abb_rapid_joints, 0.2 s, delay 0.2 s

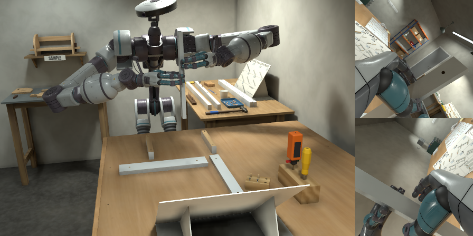R joints 75 49 -54 129 28 -23 132, 640 51 1192, 0 100 2, 100 0 -1, 72, tips 22 12 153, 30 104 155, 6 104 154. L joints 138 69 -115 129 135 6 46, 641 76 1257, 0 -100 -7, -100 0 0, 38, tips 22 -27 153, 29 -86 154, 6 -86 154. Torso joints 452. Base. Camera 2153 -199 1496, -94 15 -31, 16 99 -3
T_ROB_R: MoveAbsJ [74.9,48.9,-54.4,128.6,27.5,-22.8,132.0], vmax, fine, tool0;
T_ROB_R: g_MoveTo 71.7;
T_ROB_R: Set_thumb [21.7,12.0,152.8];
T_ROB_R: Set_index [29.7,103.8,154.5];
T_ROB_R: Set_middle [5.7,104.3,154.2];
T_ROB_L: MoveAbsJ [137.6,69.3,-114.9,128.5,135.0,6.4,46.0], vmax, fine, tool0;
T_ROB_L: g_MoveTo 38.3;
T_ROB_L: Set_thumb [21.7,-26.9,152.8];
T_ROB_L: Set_index [29.3,-85.5,154.0];
T_ROB_L: Set_middle [5.6,-85.7,154.5];
Set_torso [452.1];
Set_base [0.0,0.0,0.0];

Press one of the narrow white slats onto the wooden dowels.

T_ROB_R: MoveAbsJ [74.3,48.0,-54.0,128.8,26.9,-23.5,132.2], vmax, fine, tool0;
T_ROB_R: g_MoveTo 70.8;
T_ROB_R: Set_thumb [21.8,13.9,152.8];
T_ROB_R: Set_index [29.7,102.9,154.5];
T_ROB_R: Set_middle [5.7,103.4,154.2];
T_ROB_L: MoveAbsJ [137.6,69.3,-114.9,128.6,135.0,6.3,46.0], vmax, fine, tool0;
T_ROB_L: g_MoveTo 23.9;
T_ROB_L: Set_thumb [25.7,-67.1,139.7];
T_ROB_L: Set_index [29.6,-60.0,146.0];
T_ROB_L: Set_middle [6.3,-71.1,148.9];
Set_base [-0.1,-0.2,0.0];
